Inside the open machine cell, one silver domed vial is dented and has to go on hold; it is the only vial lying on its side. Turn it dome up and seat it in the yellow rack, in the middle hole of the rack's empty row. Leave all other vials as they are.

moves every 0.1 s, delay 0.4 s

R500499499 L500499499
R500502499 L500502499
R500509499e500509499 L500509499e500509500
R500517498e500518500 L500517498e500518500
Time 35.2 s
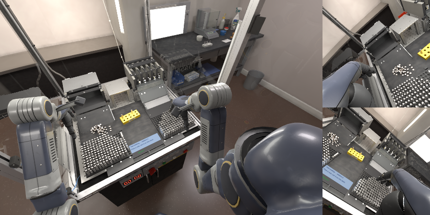C546 R519616346500600500451500587096t515488623i521606624m504606625r487607622l472604602e543632291 L410617337500600500549500413096t515512623i521394624m504394625r487393622l472396602e432620259

R500522498e500522499 L500522498e500522500
R500522499e500521498 L500522499e500521499
R500518499e500519501 L500518499e499519501
R500511499e500514506 L500511499e499514503
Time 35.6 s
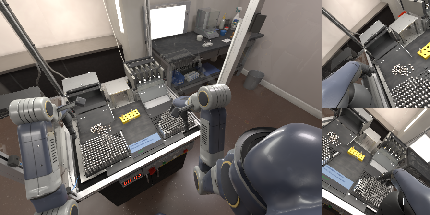C546 R519618346500600500451500587096t515488623i521606624m504606625r487607622l472604602e543632290 L410619337500600500549500413096t515512623i521394624m504394625r487393622l472396602e432620259

Re500506505
hold
hold
hold
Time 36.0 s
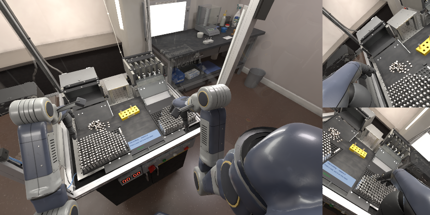C546 R517616344500600500453500588096t515488623i521606624m504606625r487607622l472604602e539631287 L407618337500600500547500412096t515512623i521394624m504394625r487393622l472396602e428619258

hold
hold
Ri498500500m500488501r500494501l500499500
Ri496500500m500457488r500467498l502482507
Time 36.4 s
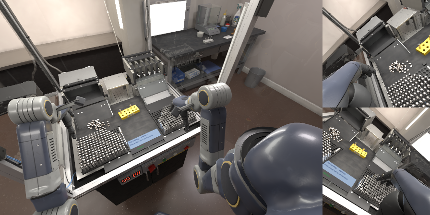C546 R520613345500600500452500588096t515488623i521606624m504606625r487607622l472604602e543629291 L411614338500600500548500412096t515512623i521394624m504394625r487393622l472396602e432616260

Ri495500500m502442464r502439474l505451500
Rm502458455r502446453l507438474
Ri498500500m502482467r504472453l505458454
Rl503485462
Rm500498493r500499492l500501483
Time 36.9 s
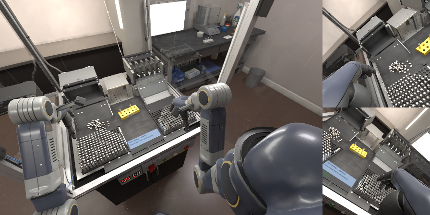C546 R520613346500600500452500588087t515488623i518605624m504574620r487583622l473592607e543629291 L411614338500600500548500412096t515512623i521394624m504394625r487393622l472396602e432616260

Rr500500494l500501494
R496502500501499500500t500507501i500493501m500500497r500500496l501501496
R487506503502496501500t500512501i500489501
R476512507503492501500t500513501i500487501
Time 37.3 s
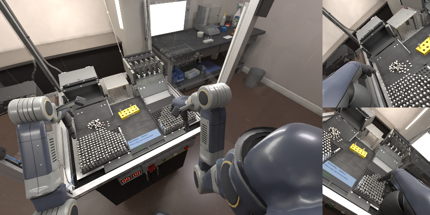C546 R520613346500600500452500588072t515488623i515605624m506544579r490540571l478538564e543629291 L411614338500600500548500412096t515512623i521394624m504394625r487393622l472396602e432616260

R465517511505488502500t500512500i500487500
R458521514506486503500t500513500i500486500
R457523514507485503500t500513500i500487500
R457523513508485503500t500512500i500487500
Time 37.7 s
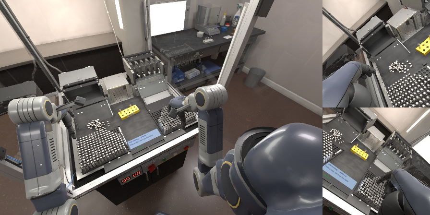C546 R516615347499600502448498586058t515497624i515596625m506544575r490540566l479539560e543629289 L411614338500600500548500412096t515512623i521394624m504394625r487393622l472396602e432616260

R458523513508484503500t500510500i500488500
R459523513508483503500t500509500i500489500
R461522512508484503500t500509500i500496500
R463522511508484504500t500505500i500498500
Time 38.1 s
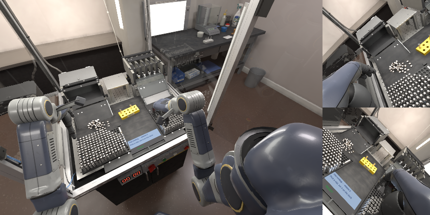C546 R498624354495599509431490572034t515513624i515579625m506544575r490540566l479539559e542631284 L411614338500600500548500412096t515512623i521394624m504394625r487393622l472396602e432616260

R466521510508483504500t501507498i501491498m500500499r500500499l500500499
R468520509508483504500t500501500i500498500m501500500l500499500
R470519509508484504500t500507498i500494498m500500499l500500499
R473519508508484503500t501518495i502485495m500500497r500501498l500501498
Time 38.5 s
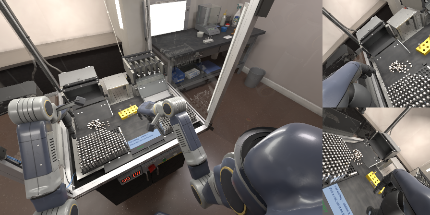C546 R480635360488598518417480551017t515524624i516568625m506544575r490540566l479539559e541631283 L411614338500600500548500412096t515512623i521394624m504394625r487393622l472396602e432616260

R476518507508483503500t499500500i499500500m499500500r500501500l500500501
R478517505508483503500t500504499i500496499m500500499r500500499l501500500
R480516504508484504500t499490503i498511503m500500502r500500502l500500501
R482516504508484504500r500500501l500500501
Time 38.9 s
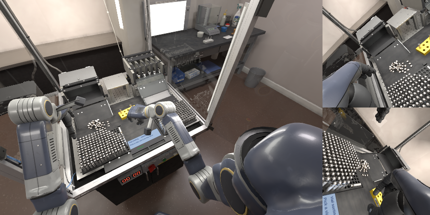C546 R466644365478594524408472526007t516530623i516562624m506543574r490540565l479539559e540630286 L411614338500600500548500412096t515512623i521394624m504394625r487393622l472396602e432616260

R484515503507483503500
R486514502507483503500
R489514501508484503500
R492513499507485503500
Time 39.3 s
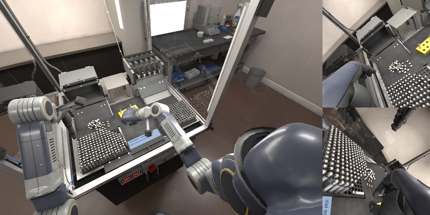C546 R456652367467590528406466499005t515532623i516561624m506544573r490540565l479539559e538628292 L411614338500600500548500412096t515512623i521394624m504394625r487393622l472396602e432616260

R494510498506487502500
R496507499505489502500
R498505499503492501500
R499503499502495501500
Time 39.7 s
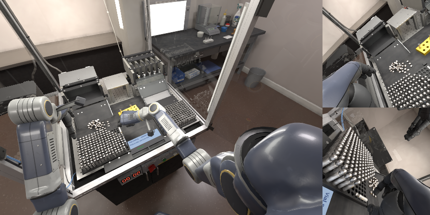C546 R449658369456585528411464471011t515528624i515565625m506544574r490540566l478539560e536625300 L411614338500600500548500412096t515512623i521394624m504394625r487393622l472396602e432616260

hold
hold
hold
hold
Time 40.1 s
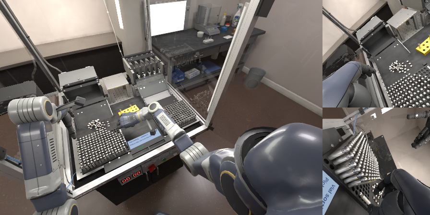C546 R448662368450583526417464456011t515528624i515565625m506544574r490540566l478539560e534622305 L411614338500600500548500412096t515512623i521394624m504394625r487393622l472396602e432616260

R501499498
hold
hold
hold
R498504498
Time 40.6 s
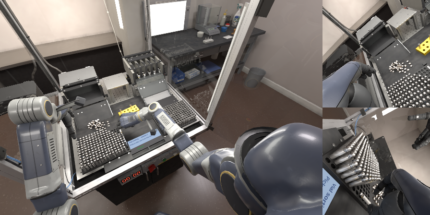C546 R447662368449582526418464455011t515528624i515565625m506544574r490540566l478539560e533621305 L411614338500600500548500412096t515512623i521394624m504394625r487393622l472396602e432616260

R496508497
R496510497
R497510498
R498509498
R499507499
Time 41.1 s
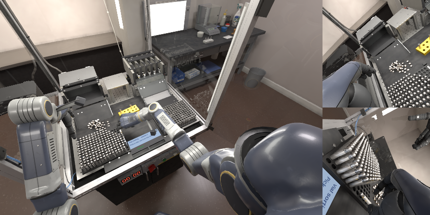C546 R447663368450582526418464456011t515528624i515565625m506544574r490540566l478539560e533622305 L411614338500600500548500412096t515512623i521394624m504394625r487393622l472396602e432616260

R500505499
R500504499
hold
hold
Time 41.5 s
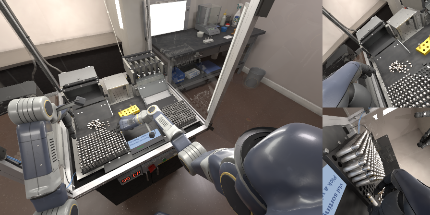C546 R446667367449582526418464456011t515528624i515565625m506544574r490540566l478539560e532621305 L411614338500600500548500412096t515512623i521394624m504394625r487393622l472396602e432616260

Rt501504500i500497500
R500501498
Rt501504500i500496500
Rt500503500i500496500
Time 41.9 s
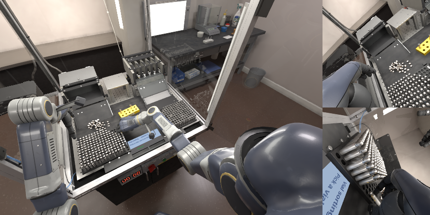C546 R445669368449582526418464456011t514529624i515565625m506544574r490540566l478539560e531621306 L411614338500600500548500412096t515512623i521394624m504394625r487393622l472396602e432616260

Ri500496500
Rt500503500i500496500
Ri500496500
Rt500503500i500496500
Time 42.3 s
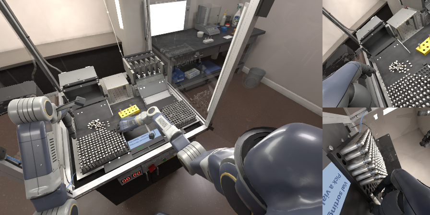C546 R445669367450582526418464456005t515533624i515562625m506543574r490540566l478539560e531621305 L411614338500600500548500412096t515512623i521394624m504394625r487393622l472396602e432616260

Rt501502499i501497499m500500499l501500499
Rt501503499i501497498m500500497r500500497l501500497
Rt501505499i501495498
R500500499m500500497r500500497l500500497
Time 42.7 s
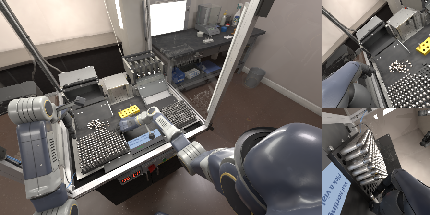C546 R445669367450582526418464456001t515535624i516558626m506543574r490540566l478539560e531621305 L411614338500600500548500412096t515512623i521394624m504394625r487393622l472396602e432616260

Rm500500497r500501498l500501498
Rr500501498
Rt501506499i501495499m500500498r500501498l500501499
Ri501494499m500500498l500500499
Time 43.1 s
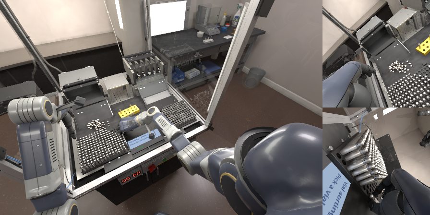C546 R445669367449582526418464456000t515536624i516557625m506544571r490540563l479539557e531621305 L411614338500600500548500412096t515512623i521394624m504394625r487393622l472396602e432616260

Rt501506498m500500498r500501498l500500499
R500501499l500500499
Rm500500499
R500499499
R501498500
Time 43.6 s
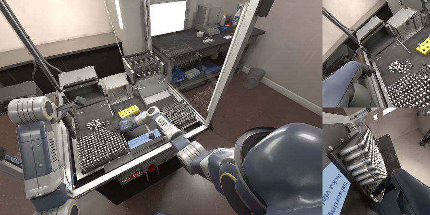C546 R445669367449582526418464456000t515536625i516557626m506544568r490541560l478540555e531621306 L411614338500600500548500412096t515512623i521394624m504394625r487393622l472396602e432616260

R501495500t500505499i500496499
R502491500t500504499
R503490500m500500501r500499501
R503491500
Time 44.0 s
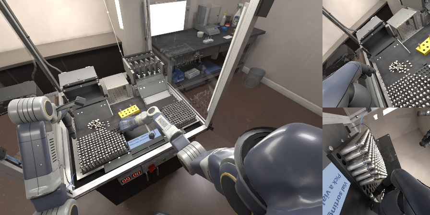C546 R445669368449582526418464456000t515536624i516557626m506544567r490542559l478540554e531621306 L411614338500600500548500412096t515512623i521394624m504394625r487393622l472396602e432616260

R502494500l501500501
hold
hold
hold
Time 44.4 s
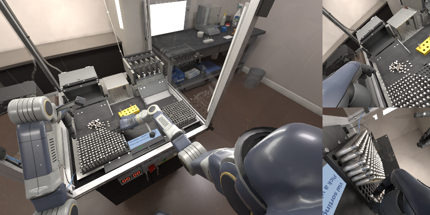C546 R446666368450582526418464456000t515536624i516557626m506544567r490541560l478540554e532621305 L411614338500600500548500412096t515512623i521394624m504394625r487393622l472396602e432616260

hold
hold
hold
R500498499
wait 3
R500496499499502502500
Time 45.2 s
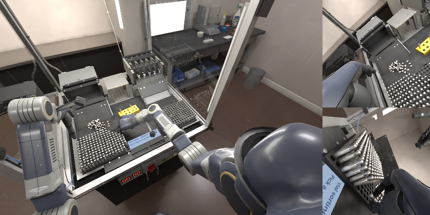C546 R447665368450582526418464456000t515536624i516557626m506544568r490541560l479540555e532621305 L411614338500600500548500412096t515512623i521394624m504394625r487393622l472396602e432616260

R500493499496506504500
R501490500494509507500
R502488501492512509500
R503487502491513510500
R503487503492513510500
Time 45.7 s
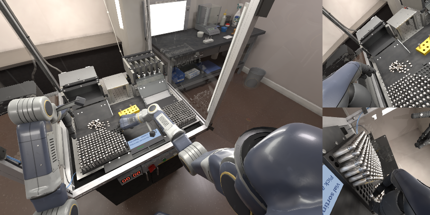C546 R446664368449582526418463457000t515536624i516557626m506544568r490541560l479540555e532622305 L411614338500600500548500412096t515512623i521394624m504394625r487393622l472396602e432616260

R502487503492513510500
R502488504491513510500
R503489505491513509500
R503489506492513509500
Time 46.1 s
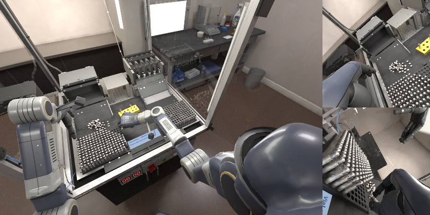C546 R447660369443578526418448476000t515536624i516557626m506544568r490541560l479540555e534625299 L411614338500600500548500412096t515512623i521394624m504394625r487393622l472396602e432616260

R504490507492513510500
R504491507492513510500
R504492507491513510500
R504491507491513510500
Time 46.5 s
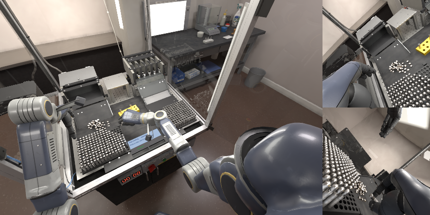C546 R448654371438573527424435500000t515536624i516557626m506544568r490541560l479540555e535628293 L411614338500600500548500412096t515512623i521394624m504394625r487393622l472396602e432616260

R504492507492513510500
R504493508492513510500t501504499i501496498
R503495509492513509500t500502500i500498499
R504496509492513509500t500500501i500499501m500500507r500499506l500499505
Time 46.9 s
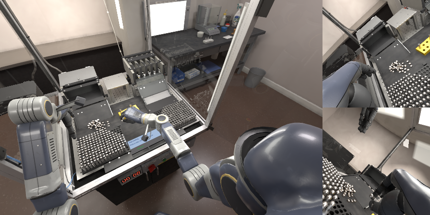C546 R449650375433567531437426523000t515536624i516557626m506544568r490541560l479540555e535629287 L411614338500600500548500412096t515512623i521394624m504394625r487393622l472396602e432616260

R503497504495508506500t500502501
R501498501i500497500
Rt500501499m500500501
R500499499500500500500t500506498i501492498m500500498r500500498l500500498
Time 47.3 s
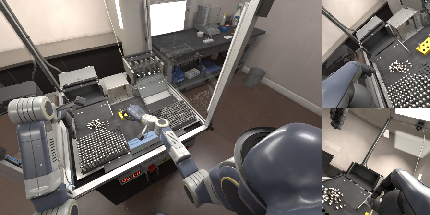C546 R451647380430561536455422544000t515540623i517553624m506544568r490541560l479540555e534630283 L411614338500600500548500412096t515512623i521394624m504394625r487393622l472396602e432616260

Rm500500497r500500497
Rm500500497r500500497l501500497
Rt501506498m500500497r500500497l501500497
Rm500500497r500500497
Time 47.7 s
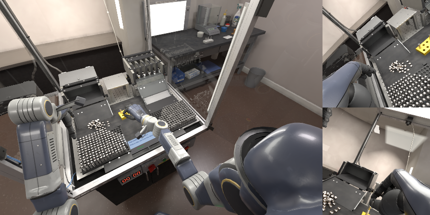C546 R451647381429559539463422551000t515540625i516552626m506544574r490540566l479539560e534631282 L411614338500600500548500412096t515512623i521394624m504394625r487393622l472396602e432616260

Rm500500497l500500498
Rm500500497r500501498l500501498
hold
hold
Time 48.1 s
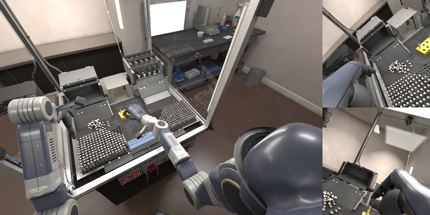C546 R451647381429559539463422551000t515540624i517551626m506544571r490540563l479539556e534631282 L411614338500600500548500412096t515512623i521394624m504394625r487393622l472396602e432616260

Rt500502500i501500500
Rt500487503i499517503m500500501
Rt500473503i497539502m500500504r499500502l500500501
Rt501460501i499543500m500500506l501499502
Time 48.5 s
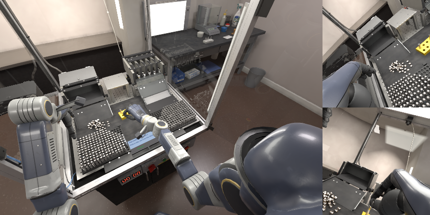C546 R451647381429559539463422551000t515540624i517551626m506544567r491541560l479540554e534631282 L411614338500600500548500412096t515512623i521394624m504394625r487393622l472396602e432616260

Rt501463497i500535495m500500506r500500502l501498503
Rt500473495r500500502l501498503
Ri500511497r500500502
Rr500500502l500500502
Rr500500502
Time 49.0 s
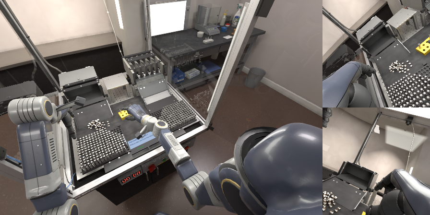C546 R451647381429559539463422551036t515515628i515587628m506544571r490541561l479540555e534631282 L411614338500600500548500412096t515512623i521394624m504394625r487393622l472396602e432616260

Rr500500502
Rl500501501
hold
R502499499501498499500t500514502i500492502
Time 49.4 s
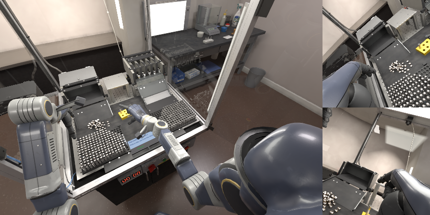C546 R451647381429559539463422551071t515488623i515604624m506544574r490540564l479538558e534631282 L411614338500600500548500412096t515512623i521394624m504394625r487393622l472396602e432616260

R504498500501496496500t500517500i500489502
R507496501502493493500t500515497i500488501
R509496501503489490500t500511490i500495499
R510497501504487488500t501511484i500497497
R511496501504486488500t501510486i500494489
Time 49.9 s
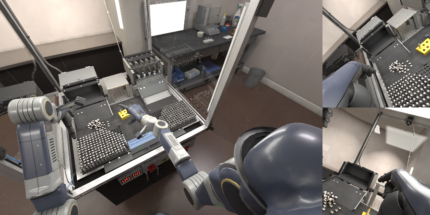C546 R451647381429560538461422550068t515491623i515603625m506544574r490540566l479539559e534631282 L411614338500600500548500412096t515512623i521394624m504394625r487393622l472396602e432616260

R511497501503486487500t501512492i500489482
R511498501503487487500t501511497i501490484
R510498501504487488500t501511499i501490492
R510497501504487488500i502490499
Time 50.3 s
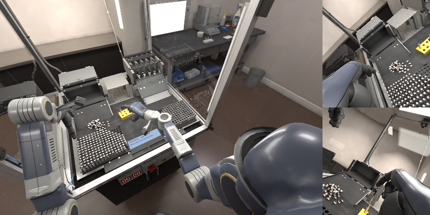C546 R455646381433568531444427539041t516511615i515590626m506544574r490540566l479539559e536629288 L411614338500600500548500412096t515512623i521394624m504394625r487393622l472396602e432616260

R510497501504486487500t500501500i501494500
R510498500503486487500t499496500i500499499m500500499r500500499l500500499
R510499500503487488500t499494500i500497500m499500500r500500501l500499500
R510499501504487488500t500501500i500495500r500500501
